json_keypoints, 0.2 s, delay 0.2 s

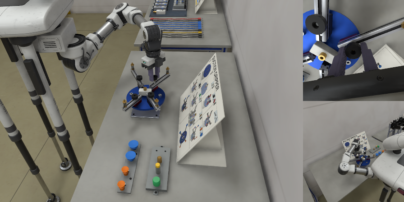R 619 -62 149, 0 0 -100, 70 72 0, 29. Base. Camera 661 -1060 820, -5 77 -63, 100 2 -5
{"arm": {"points": [618.7, -62.0, 268.8, 601.5, -79.6, 148.8, 635.7, -44.5, 148.8]}, "base": [0.0, 0.0, 0.000]}

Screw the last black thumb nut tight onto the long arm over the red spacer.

{"arm": {"points": [619.5, -61.5, 265.9, 612.4, -68.8, 145.9, 626.6, -54.2, 145.9]}, "base": [0.0, 0.1, 0.000]}
